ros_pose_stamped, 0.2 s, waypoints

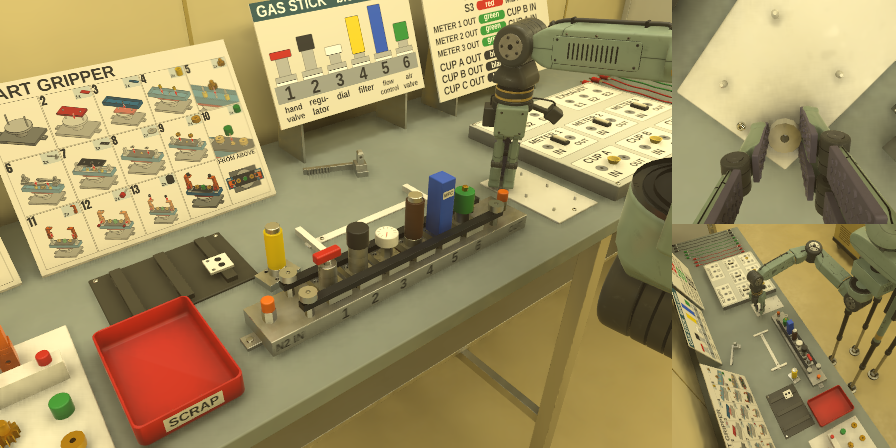R 669 -313 26, 0 0 -100, -63 77 0, 24. Base. Camera 96 460 526, 69 -47 -55, -58 -81 -4
pose: {position: {x: 0.6692, y: -0.3128, z: 0.0264}, orientation: {x: -0.336, y: 0.942, z: -0.002, w: 0.001}}
gripper: {position: 0.0240}
base: {forward: 0.0000, left: 0.0000, turn_left: 0.000}

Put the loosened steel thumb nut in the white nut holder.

gripper: {position: 0.0370}
base: {forward: -0.0001, left: -0.0001, turn_left: 0.000}
